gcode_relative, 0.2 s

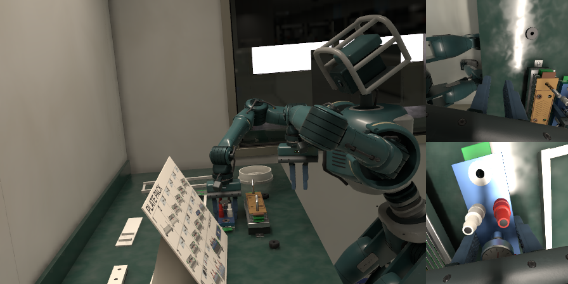R 484 -35 793, 0 0 -100, 100 1 0, 52. L 262 124 936, 0 0 -100, 97 -23 0, 22. Base. Camera 461 1409 1365, 3 -98 -21, -100 -1 -8

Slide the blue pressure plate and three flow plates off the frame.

T1 G91 G1 X0.3 Y0.6 Z-2.0 A0.0 B0.0 C0.0 S63.1
